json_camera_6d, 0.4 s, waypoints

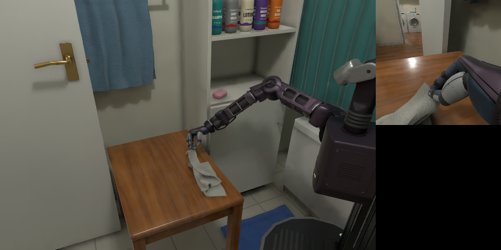R 14 103 1243, -30 94 -15, -94 -27 20, 0, tips 14 28 103, 16 36 103, 3 38 105, -11 39 103, -23 40 92. Camera 1299, -2 -87 -49
{"arm": {"position": [0.014, 0.103, 1.243], "rotation": [-0.145, -0.201, -0.969, -0.942, -0.273, 0.198], "gripper": 0.000, "thumb": [0.014, 0.028, 0.103], "index": [0.016, 0.036, 0.103], "middle": [0.003, 0.038, 0.105], "ring": [-0.011, 0.039, 0.103], "little": [-0.023, 0.040, 0.092]}}

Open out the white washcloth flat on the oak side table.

{"arm": {"position": [0.019, 0.102, 1.250], "rotation": [-0.147, -0.416, -0.898, -0.874, -0.371, 0.315], "gripper": 0.000, "thumb": [0.014, 0.036, 0.101], "index": [0.016, 0.032, 0.102], "middle": [0.004, 0.034, 0.104], "ring": [-0.011, 0.039, 0.103], "little": [-0.023, 0.040, 0.092]}}
